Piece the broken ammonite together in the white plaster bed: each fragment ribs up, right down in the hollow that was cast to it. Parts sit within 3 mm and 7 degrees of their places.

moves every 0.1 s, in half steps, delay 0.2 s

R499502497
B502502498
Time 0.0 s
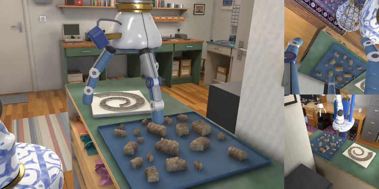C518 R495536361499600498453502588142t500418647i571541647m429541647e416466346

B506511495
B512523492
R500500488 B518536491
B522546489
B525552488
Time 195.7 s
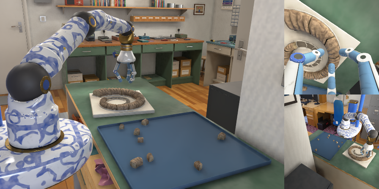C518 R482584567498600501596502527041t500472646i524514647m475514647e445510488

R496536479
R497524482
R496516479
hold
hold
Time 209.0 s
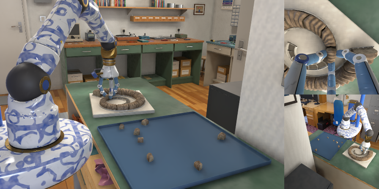C518 R461598548497600498467501594024t500479647i518510647m483510646e441490475

R498504496t500501500i499499500
Rt500499500i501500500m499500500
Rt500499500i501501500m499501500
Rt500498500i502501500m498502500
Rt500498500i503501500m497502500
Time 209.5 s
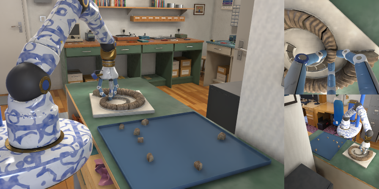C518 R461599548498600498465501594026t500478647i518511647m482510646e441491475

Rt500498500
Ri502501500m498501500
hold
R496500491500492500500m499501500
R492500486500484500500
R492500486500482500500
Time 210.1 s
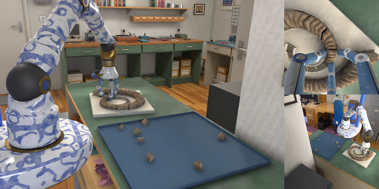C518 R460599548498600498464501593033t500475647i521512647m479512646e441490475

R493500489500484500500
R495500493500490500500
hold
R499500497500502500500
R501496498500508500500m502500500
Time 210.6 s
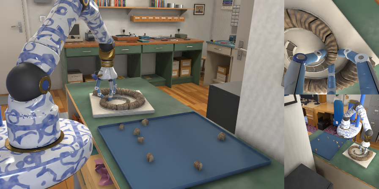C518 R459599546498600498453501588034t500475647i521512647m477513647e442489474

R503488499500508500500
R503478499503506499500
R502472497
R500472496500502500500
R500482496
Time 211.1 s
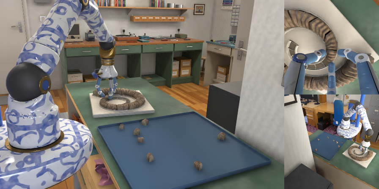C518 R460596547498600498457501590033t500475647i521512647m479513647e441489473

R499494495
hold
hold
R502480492t500499500i501500500m499500500
R508462486
